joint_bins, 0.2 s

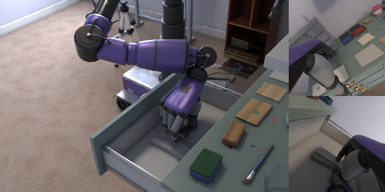R joints 30 64 -47 114 18 -113 127, 588 -728 33, 7 -24 -97, 0 -97 24, 12, tips 29 55 196, 30 110 198, 11 76 130, -17 70 116, -37 68 104. L joints 93 3 -78 93 49 -100 82, 752 -136 356, 0 0 -100, -100 0 0, 168, tips 26 19 216, 37 -182 218, 7 -183 219, -22 -184 213, -49 -181 180. Torso joints 350. Camera 1124 -1505 979, -54 58 -61, 76 65 -6

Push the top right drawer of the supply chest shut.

130 127 129 131 129 124 127 19 128 128 128 128 128 128 128 128 128 128 128 128 128 128 128 128 128 128 128 128 128 128 255 128 128 128 128 128 128 128 128 128 128 128 128 128 128 128 128
